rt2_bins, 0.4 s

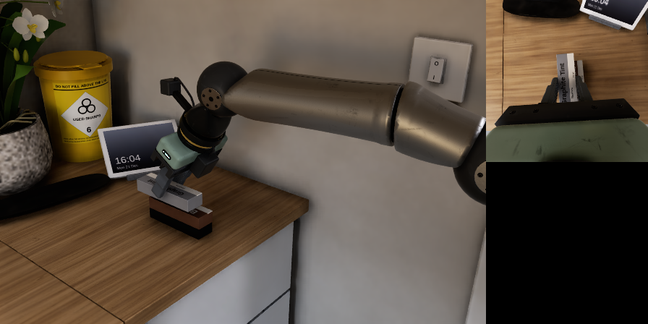R 788 110 89, 55 1 -84, 1 -100 0, 33. Camera 178 670 498, 57 -71 -41, -77 -63 1

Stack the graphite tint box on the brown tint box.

0 127 112 116 128 128 128 190
